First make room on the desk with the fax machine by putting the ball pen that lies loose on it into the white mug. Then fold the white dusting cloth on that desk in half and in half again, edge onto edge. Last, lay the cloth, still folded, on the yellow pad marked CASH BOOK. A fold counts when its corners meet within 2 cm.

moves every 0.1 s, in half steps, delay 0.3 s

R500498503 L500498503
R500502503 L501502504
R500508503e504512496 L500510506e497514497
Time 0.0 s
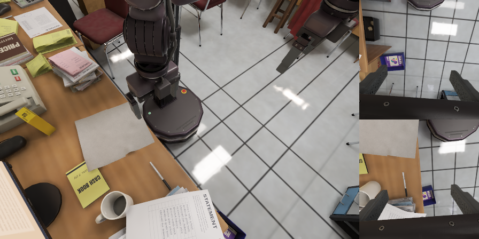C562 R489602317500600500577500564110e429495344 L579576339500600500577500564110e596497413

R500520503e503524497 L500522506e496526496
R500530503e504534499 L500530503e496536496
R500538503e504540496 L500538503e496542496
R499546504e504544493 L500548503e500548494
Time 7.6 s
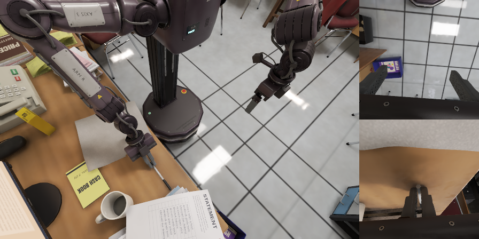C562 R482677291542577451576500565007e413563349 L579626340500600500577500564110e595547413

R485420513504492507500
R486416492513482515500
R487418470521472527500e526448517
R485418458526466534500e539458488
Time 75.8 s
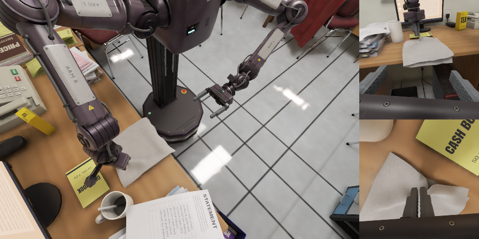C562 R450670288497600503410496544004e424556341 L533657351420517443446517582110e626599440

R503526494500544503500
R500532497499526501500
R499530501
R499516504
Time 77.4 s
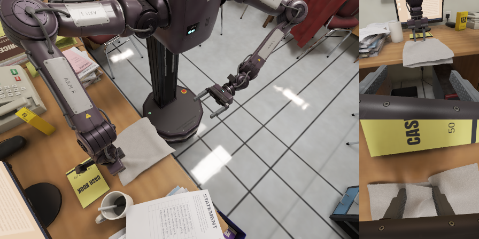C562 R445678293497600502439497579059e420560343 L533657351420517443446517582110e626599440

hold
hold
hold
hold
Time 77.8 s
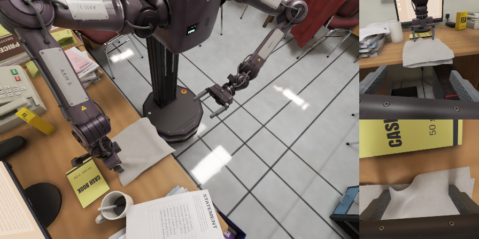C562 R442678297498600502439497579110e419557345 L533657351420517443446517582110e626599440

R497490506
R494480506
R493472504
R496474504
R497484506
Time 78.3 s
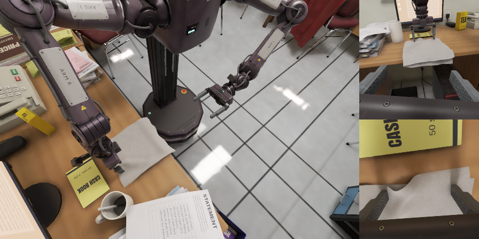C562 R442676297498600502438497579110e419555346 L533657351420517443446517582110e626599440

R499494504
hold
hold
R486498509500500500460
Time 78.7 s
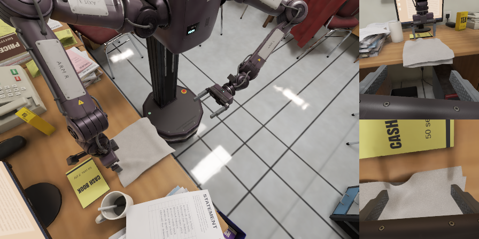C562 R441673297498600503438497579110e420553347 L533657351420517443446517582110e626599440

R470498513499500499460
R465496516496500499460
R465498519
R466498517499500499460
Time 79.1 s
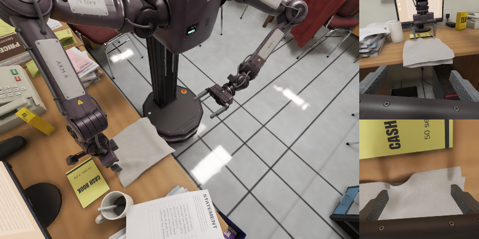C562 R439673298498600503438497579110e419551349 L533657351420517443446517582110e626599440

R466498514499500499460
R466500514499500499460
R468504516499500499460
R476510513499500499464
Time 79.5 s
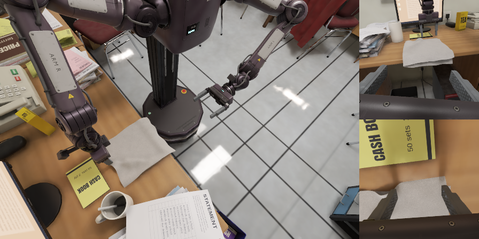C562 R431673301499600501438499579064e419548352 L533657351420517443446517582110e626599440

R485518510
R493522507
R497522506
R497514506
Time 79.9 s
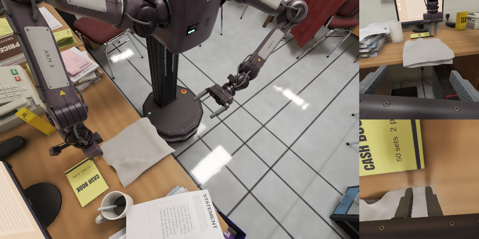C562 R425675304500600500438500579007e418548353 L533657351420517443446517582110e626599440

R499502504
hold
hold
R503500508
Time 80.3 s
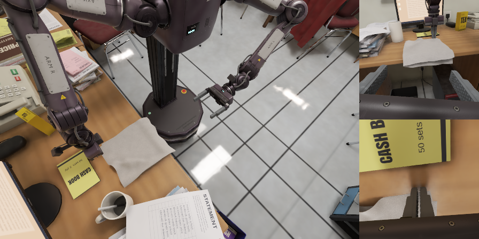C562 R424679304500600500438500579004e417550352 L533657351420517443446517582110e626599440

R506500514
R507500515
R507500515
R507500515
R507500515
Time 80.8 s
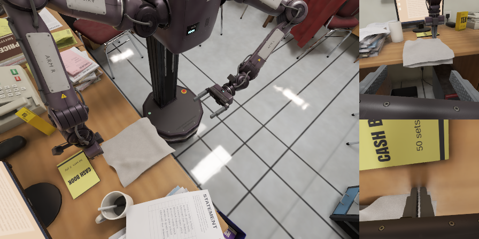C562 R425679306500600500438500579004e417549353 L533657351420517443446517582110e626599440

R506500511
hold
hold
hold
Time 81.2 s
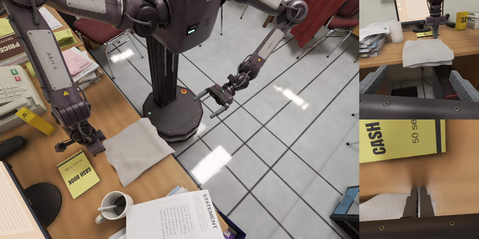C562 R426679308500600500438500579004e417548354 L533657351420517443446517582110e626599440

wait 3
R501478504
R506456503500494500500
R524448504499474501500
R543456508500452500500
